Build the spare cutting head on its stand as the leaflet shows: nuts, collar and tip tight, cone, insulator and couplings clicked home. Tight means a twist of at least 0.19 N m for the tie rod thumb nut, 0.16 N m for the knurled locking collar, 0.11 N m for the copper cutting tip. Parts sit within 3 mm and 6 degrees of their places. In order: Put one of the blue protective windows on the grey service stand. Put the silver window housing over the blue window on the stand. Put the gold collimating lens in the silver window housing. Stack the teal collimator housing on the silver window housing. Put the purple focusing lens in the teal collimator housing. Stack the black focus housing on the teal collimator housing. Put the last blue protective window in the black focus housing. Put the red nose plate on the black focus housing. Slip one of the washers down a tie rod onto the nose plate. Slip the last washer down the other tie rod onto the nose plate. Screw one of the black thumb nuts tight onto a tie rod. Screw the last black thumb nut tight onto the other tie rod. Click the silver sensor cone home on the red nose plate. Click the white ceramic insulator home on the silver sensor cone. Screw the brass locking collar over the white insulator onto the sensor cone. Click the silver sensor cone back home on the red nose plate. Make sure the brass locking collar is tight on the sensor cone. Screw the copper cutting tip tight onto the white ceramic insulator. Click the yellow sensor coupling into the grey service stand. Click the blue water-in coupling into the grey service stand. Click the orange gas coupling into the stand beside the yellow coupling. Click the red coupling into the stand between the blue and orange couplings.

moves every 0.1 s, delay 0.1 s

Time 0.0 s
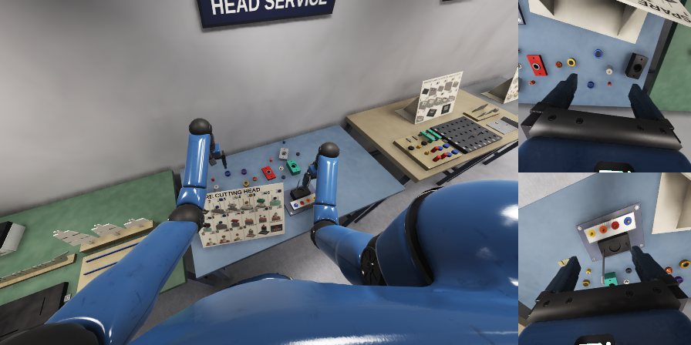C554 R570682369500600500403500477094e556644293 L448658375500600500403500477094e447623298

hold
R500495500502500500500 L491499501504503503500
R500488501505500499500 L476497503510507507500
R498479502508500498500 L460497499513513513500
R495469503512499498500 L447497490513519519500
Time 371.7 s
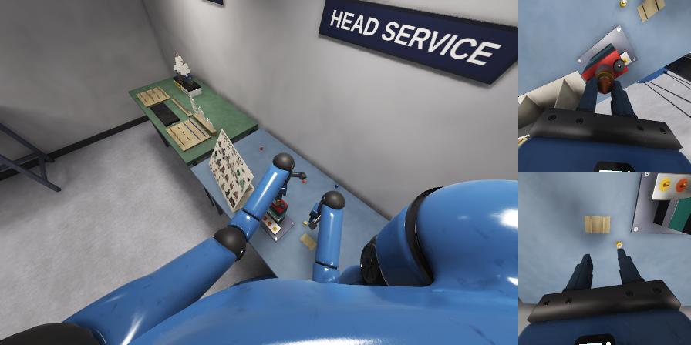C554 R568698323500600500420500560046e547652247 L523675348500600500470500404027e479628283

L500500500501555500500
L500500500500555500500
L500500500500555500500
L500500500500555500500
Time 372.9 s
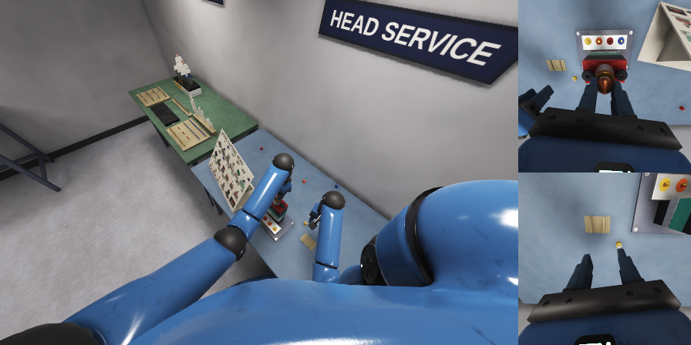C554 R568698323500600500420500560046e547652247 L523675348500600500471500596027e479628282

L500500500500555500500
L500500500500555500500
L500500500501554500500
L500500500501555500500
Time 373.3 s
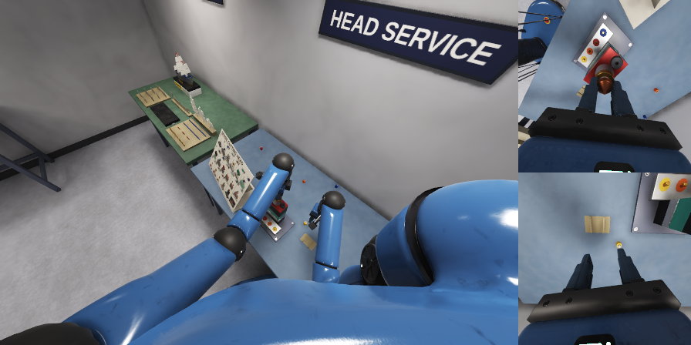C554 R568698323500600500420500560046e547652247 L523675348501600500551500586027e479628282

L500500500500555500500
L500500500500555500500
L500500500501555500500
L500500500501555500500
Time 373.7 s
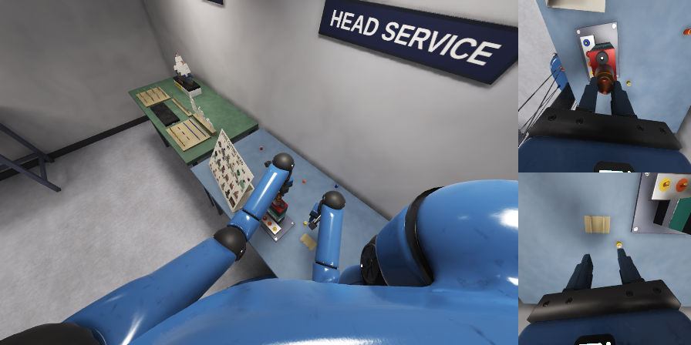C554 R568698323500600500420500560046e547652247 L523675348500600500600500508027e479628283

L500500500501550500500
L500500500500529500500
L500500500500509500500
hold
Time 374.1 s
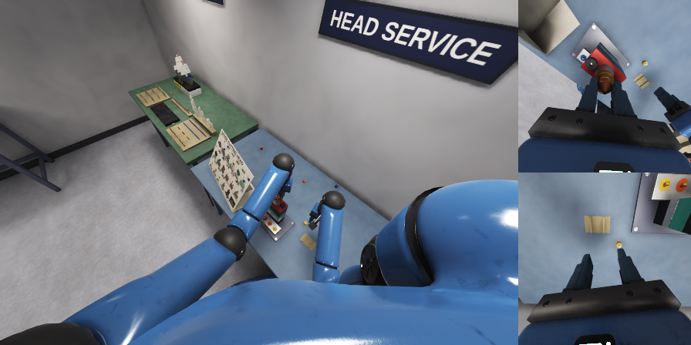C554 R568698323500600500420500560046e547652247 L523675348500600500596500471027e479628283

hold
L500500500500500500509
hold
hold
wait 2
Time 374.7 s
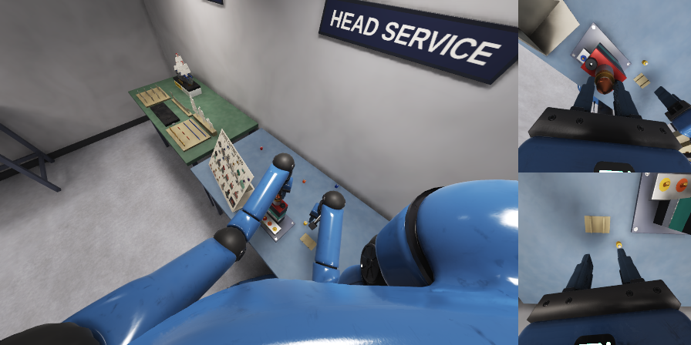C554 R568698323500600500420500560046e547652247 L523675348500600500596500471036e479628283

hold
L500500500500494500500
L500500500500473500500
L500500500500453500500
L500500500500445499500
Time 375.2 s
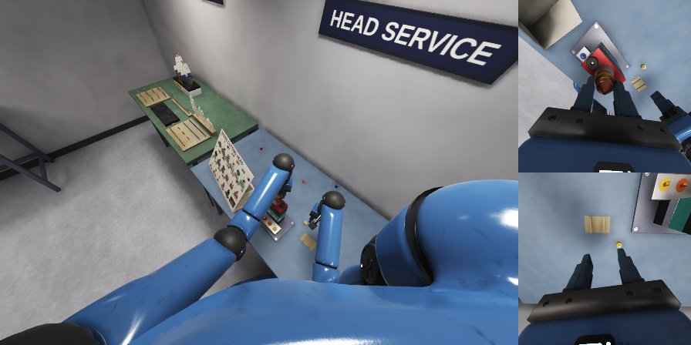C554 R568698323500600500420500560046e547652247 L523675349500600500600500499036e479628283

L500500500500444499500
L500499500499443500500
L500499499499443500500
L500500499500444500500
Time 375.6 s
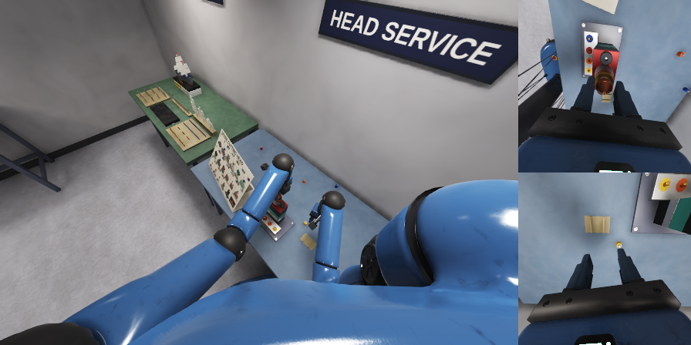C554 R568698323500600500420500560046e547652247 L523675349501600500565499576036e479628283

L500500500500444500500
L500500500499443500500
L499500500499443500500
L499499500499443500500
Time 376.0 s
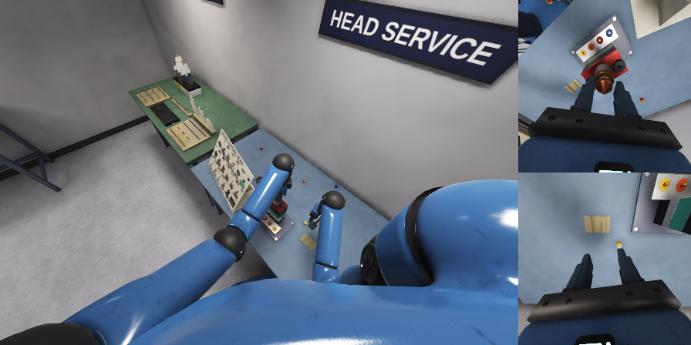C554 R568698323500600500420500560046e547652247 L523675348501600500484500599036e479628283

L500499500500443500500
L500500500500444500500
L500500499499444500500
L500500499499443500500
